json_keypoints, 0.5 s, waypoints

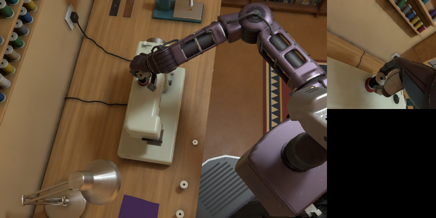R 539 99 318, 1 -1 -100, 91 42 0, 23, tips 12 20 104, 19 57 106, 6 55 105, -9 36 47, -18 35 43. Camera 98 265 1253, 30 -16 -94, -59 -81 -5
{"arm": {"points": [538.4, 100.3, 437.7, 519.7, 90.2, 317.7, 558.5, 108.4, 317.8], "thumb": [12.4, 20.3, 104.4], "index": [19.5, 56.7, 105.5], "middle": [5.6, 55.0, 104.7], "ring": [-8.8, 35.7, 46.7], "little": [-18.4, 35.3, 42.8]}}

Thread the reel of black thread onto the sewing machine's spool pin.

{"arm": {"points": [537.7, 99.6, 429.1, 525.8, 92.7, 309.0, 551.2, 104.6, 309.1], "thumb": [13.8, 33.4, 101.3], "index": [18.1, 46.9, 102.7], "middle": [5.5, 51.4, 103.2], "ring": [-9.0, 36.0, 46.4], "little": [-17.9, 34.6, 43.0]}}
